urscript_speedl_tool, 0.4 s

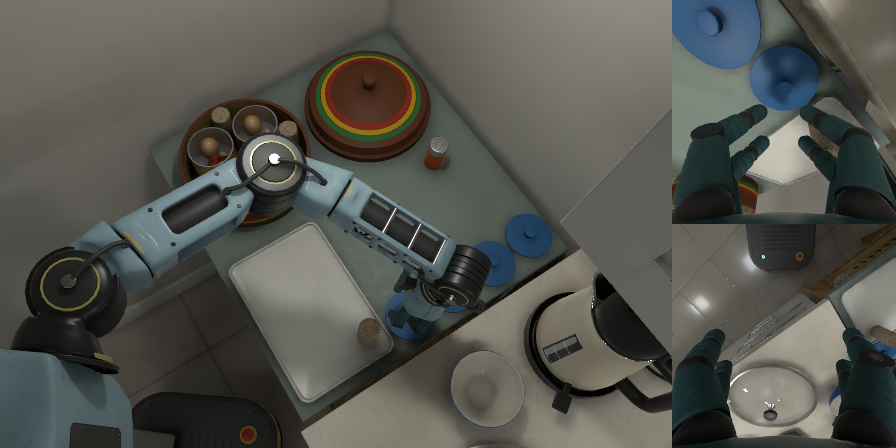R -41 799 -72, 0 100 0, 8 0 100, 112, tips 19 -66 131, 19 66 131, -19 66 131, -19 -66 131. L 124 971 247, -25 97 6, -26 0 -97, 31, tips 18 23 131, 19 -24 131, -19 -23 131, -19 24 131. Base. Camera 1898, 0 93 38, 100 0 0

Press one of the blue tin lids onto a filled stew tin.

speedl(in_tool([-0.001, -0.001, 0.000, 0.00, 0.00, 0.00]), a=5) # right
rq_move(0) # right
set_thumb([0.000, 0.000, 0.000]) # right
set_index([0.000, 0.000, 0.000]) # right
set_middle([0.000, 0.000, 0.000]) # right
set_ring([0.000, 0.000, 0.000]) # right
speedl(in_tool([0.030, -0.002, 0.112, 0.00, 0.00, 0.00]), a=5) # left
rq_move(185) # left
set_thumb([0.000, 0.000, 0.000]) # left
set_index([0.000, 0.000, 0.000]) # left
set_middle([0.000, 0.000, 0.000]) # left
set_ring([0.000, 0.000, 0.000]) # left
set_base([0.000, 0.000, 0.000])
